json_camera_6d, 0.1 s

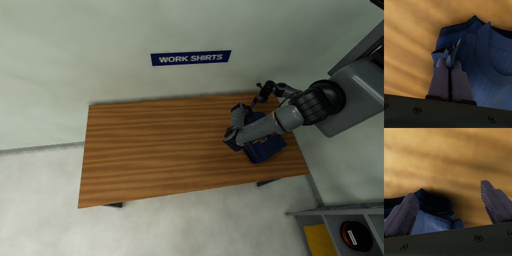R 518 -193 1442, -8 44 90, 86 -42 28, 94. L 337 -12 1330, -4 42 91, 87 -44 24, 8. Base. Camera 1271, 8 -44 -89
{"right": {"position": [0.518, -0.193, 1.442], "rotation": [-0.497, -0.796, 0.345, 0.864, -0.417, 0.282], "gripper": 0.094}, "left": {"position": [0.337, -0.012, 1.330], "rotation": [-0.497, -0.796, 0.344, 0.867, -0.437, 0.241], "gripper": 0.008}, "base": [0.000, 0.000, 0.000]}

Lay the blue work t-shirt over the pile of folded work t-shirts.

{"right": {"position": [0.519, -0.192, 1.442], "rotation": [-0.496, -0.795, 0.349, 0.865, -0.415, 0.283], "gripper": 0.094}, "left": {"position": [0.338, -0.010, 1.332], "rotation": [-0.495, -0.798, 0.345, 0.868, -0.473, 0.152], "gripper": 0.007}, "base": [0.000, 0.000, 0.000]}
